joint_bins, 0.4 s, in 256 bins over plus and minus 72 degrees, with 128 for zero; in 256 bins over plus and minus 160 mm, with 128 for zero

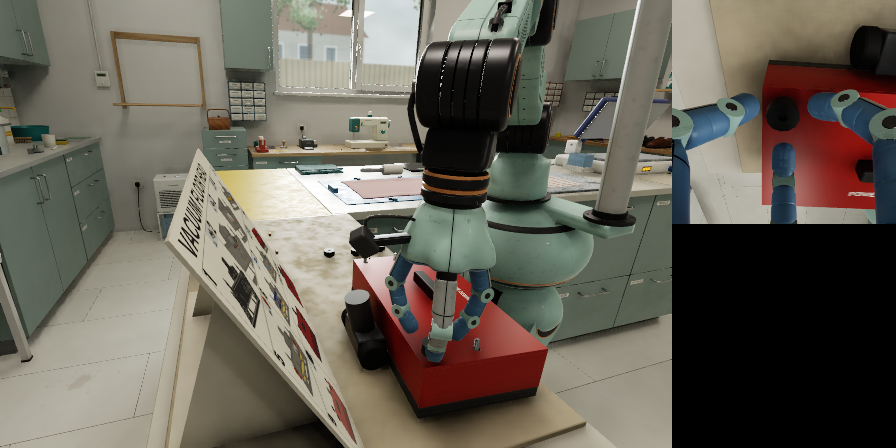R joints -41 50 62 -4 63 164, 482 428 116, 0 0 -100, -51 -86 0, 39, tips 0 -28 146, 24 14 146, -24 13 146. Torso joints 311. Base. Camera 690 705 353, -30 -90 -33, -95 31 2

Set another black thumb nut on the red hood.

139 108 158 128 118 78 71 128 128 128 128 128 128 128 128 128 128 128 128 128
